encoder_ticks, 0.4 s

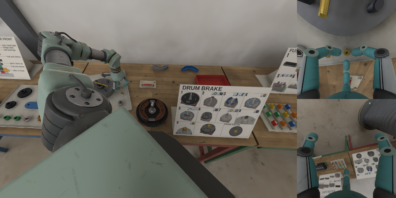R joints -10 123 25 108 -91 110 83, 363 -404 458, 0 0 -100, 0 100 0, 142, tips 0 -82 147, 71 41 147, -71 41 147. L joints 52 85 -90 82 -105 61 63, 312 622 31, 0 0 -100, 13 99 0, 29, tips 0 22 132, 20 -11 133, -19 -11 133. Torso joints 491. Base. Head 48 54. Camera 74 56 677, 39 44 -81, 74 -67 0
1933,3443,2330,3282,1009,3302,2995,142,0,-82,147,71,41,147,-71,41,147,2640,3013,1029,2983,859,2743,2764,29,0,22,132,20,-11,133,-19,-11,133,491,0,0,2048,2593,2662

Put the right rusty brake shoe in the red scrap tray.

1932,3444,2331,3281,1009,3301,2995,142,0,-82,147,71,41,147,-71,41,147,2710,3068,1096,3117,758,2911,2801,29,0,22,132,20,-11,133,-20,-11,133,491,0,0,2048,2593,2662
